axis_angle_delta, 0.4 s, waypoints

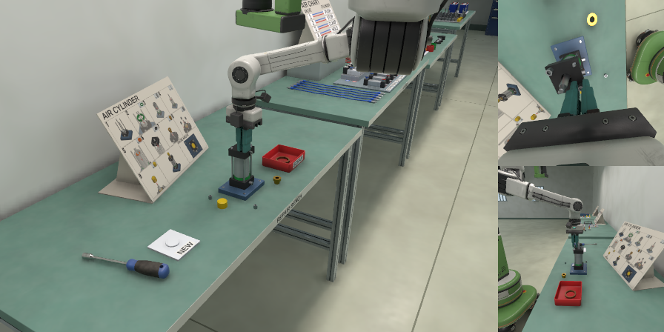R 808 -114 158, 0 0 -100, -98 -20 0, 9. Base. Camera -52 676 684, 65 -61 -45, -68 -73 1

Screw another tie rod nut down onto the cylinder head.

position: 0.0 0.0 0.1; rotation: 0.00 0.00 -1.00 44.6; gripper: 2.4
base: 0.0 0.0 0.0
